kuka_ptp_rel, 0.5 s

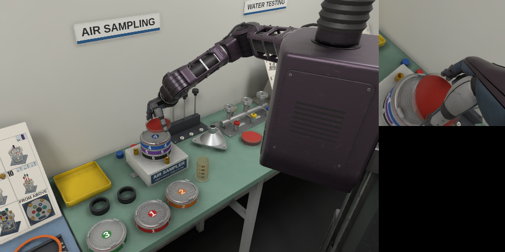R joints 79 48 -106 107 34 -71 99, 526 -200 968, 2 -1 -100, 92 -38 2, 81, tips 12 -11 103, 18 85 106, 4 85 106, -11 82 102, -23 80 90. Torso joints 784. Base. Camera 47 478 1487, 39 -75 -54, -88 -47 1

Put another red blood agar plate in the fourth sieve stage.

PTP_REL {A1 -2.09, A2 -1.83, A3 0.01, A4 -3.00, A5 -1.51, A6 2.45, A7 -0.53}
GRIP(68.0)
